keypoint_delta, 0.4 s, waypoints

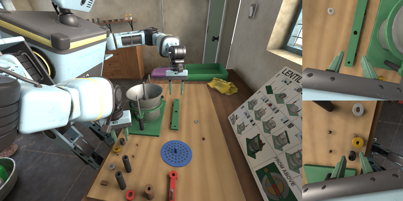R -162 417 396, 0 100 0, -99 0 -16, 36. L 107 363 655, -5 97 -26, -98 1 20, 48. Base. Camera 1265, -5 52 85, 100 9 0

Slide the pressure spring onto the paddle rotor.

R500515500500500500500500500 L500500500 B500500500
